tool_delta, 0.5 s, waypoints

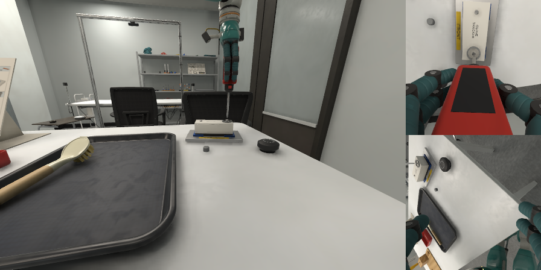R 369 -43 129, -47 77 44, 56 64 -52, 109, tips 0 -64 145, 12 63 146, -12 62 147. L 86 -38 513, 5 100 -1, 6 1 100, 35, tips 0 27 144, 12 -26 146, -12 -26 147. Base. Head 22 17. Camera 920, 0 30 96, 100 0 0

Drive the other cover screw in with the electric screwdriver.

R500500500500500500499t500500500i500500500m500499500 L500500503500500500485t500471488i500524492m500523492 B500500500 E500500
